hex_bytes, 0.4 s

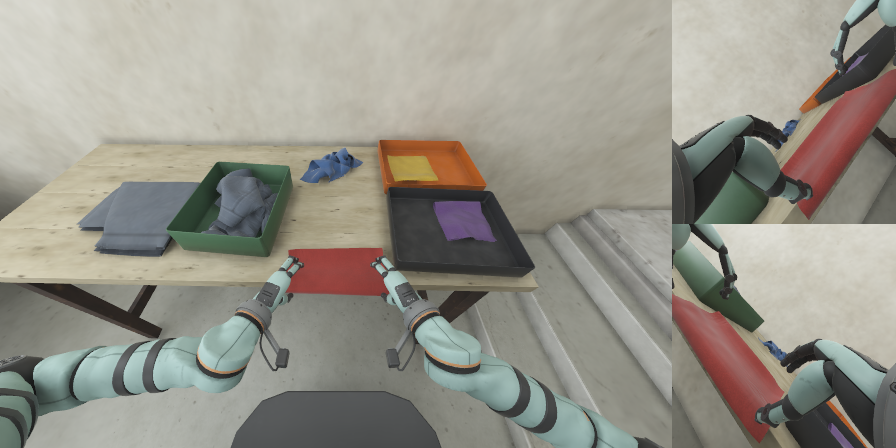R 101 477 234, -21 80 56, -28 -60 75, 61, tips 13 2 105, 18 76 105, 3 76 105. L -96 477 234, 21 81 55, -28 59 -76, 61, tips 13 -3 105, 18 -76 106, 3 -76 105. Base. Head 0 40. Camera 1328, 0 76 65, 100 0 0

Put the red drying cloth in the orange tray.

8526F086157A8AB73A3C680080080080080080080080080085591E85FA7B8A68C93CF800800800800800800800800800800800800800800
